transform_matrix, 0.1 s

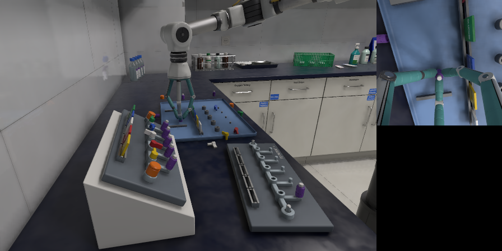R 512 -525 25, 0 0 -100, -50 87 0, 8, tips 0 -11 198, 9 6 199, -9 5 198. Base. Camera 867 217 326, -43 -82 -38, -88 47 -2
matrix: -0.865 -0.501 0.001 0.512 -0.501 0.865 -0.004 -0.525 0.001 -0.004 -1.000 0.025; gripper: 0.008; thumb: 0.000 -0.011 0.198; index: 0.009 0.006 0.199; middle: -0.009 0.005 0.198
base: 0.000 0.000 0.000

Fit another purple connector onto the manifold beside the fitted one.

gripper: 0.032; thumb: 0.000 0.013 0.188; index: -0.022 -0.013 0.182; middle: 0.023 -0.013 0.181
